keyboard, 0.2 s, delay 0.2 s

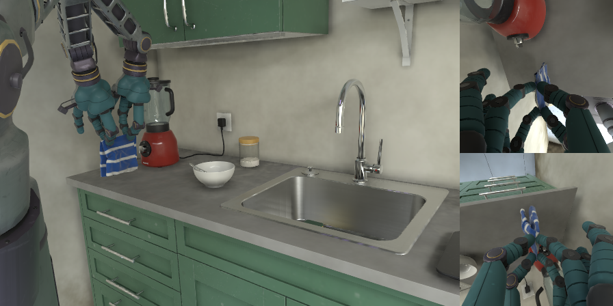R -463 240 1351, 0 89 45, -71 -32 63, 0, tips 0 -18 233, 37 124 232, 0 10 236, -37 124 233. L -400 239 1423, -24 95 20, 64 31 -70, 0, tips 0 16 232, 37 -124 233, 0 -12 235, -37 -125 232. Camera 1332, -1 23 97, 100 4 0

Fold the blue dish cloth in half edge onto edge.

-
